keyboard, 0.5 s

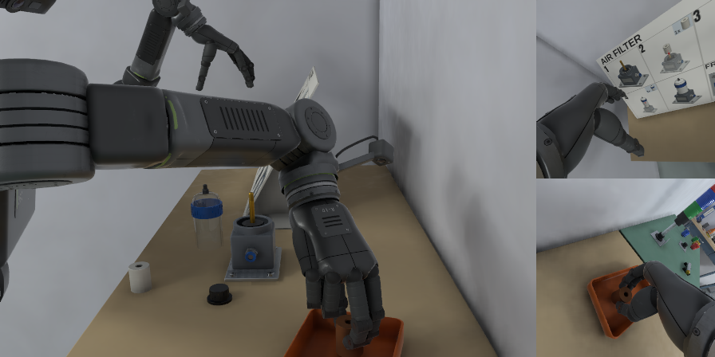R 74 317 541, 0 100 0, 30 0 -95, 23, tips 15 28 124, 24 65 125, 7 65 125, -10 43 55, -22 42 51. L -105 118 1293, 0 100 0, -97 0 -23, 96, tips 15 12 123, 21 -106 124, 4 -106 125, -13 -107 122, -28 -104 102. Base. Camera 357, -1 26 97, 100 4 0

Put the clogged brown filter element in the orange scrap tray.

R> f4 z15 thumb 0 -13 1 index 0 11 1 middle 0 11 1 ring 0 -1 2 little 0 -1 1
